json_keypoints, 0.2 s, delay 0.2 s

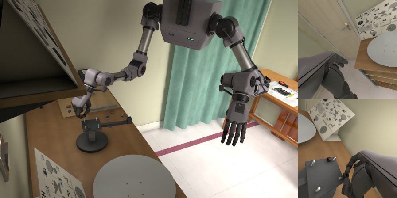R 594 -268 155, 0 0 -100, 100 -1 0, 3, tips 15 33 109, 22 58 110, 5 44 68, -11 41 60, -27 39 54. L 461 420 306, 0 0 -100, -98 -20 0, 96, tips 15 12 123, 26 -105 124, 5 -106 125, -16 -106 122, -40 -102 103. Base. Camera 1271 486 857, -76 -42 -50, -52 85 9
{"right": {"points": [593.9, -268.2, 274.8, 582.2, -268.3, 154.8, 605.2, -268.6, 154.8], "thumb": [15.5, 32.6, 108.7], "index": [21.8, 57.6, 109.7], "middle": [5.0, 43.7, 67.9], "ring": [-11.5, 40.8, 60.5], "little": [-27.4, 38.7, 54.2]}, "left": {"points": [460.9, 419.2, 425.7, 404.0, 408.3, 305.7, 517.7, 431.2, 305.7], "thumb": [15.0, 12.0, 123.1], "index": [25.9, -105.4, 124.4], "middle": [5.0, -106.2, 125.3], "ring": [-16.1, -106.4, 121.7], "little": [-39.7, -102.0, 103.2]}, "base": [0.0, 0.0, 0.000]}

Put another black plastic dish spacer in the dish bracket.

{"right": {"points": [593.4, -268.6, 270.5, 583.3, -268.6, 150.5, 603.3, -268.9, 150.5], "thumb": [16.2, 35.2, 107.9], "index": [21.9, 55.3, 108.3], "middle": [5.0, 43.7, 68.1], "ring": [-11.4, 40.1, 60.8], "little": [-27.1, 38.8, 54.1]}, "left": {"points": [460.8, 419.2, 425.7, 403.8, 408.3, 305.7, 517.5, 431.3, 305.6]}}
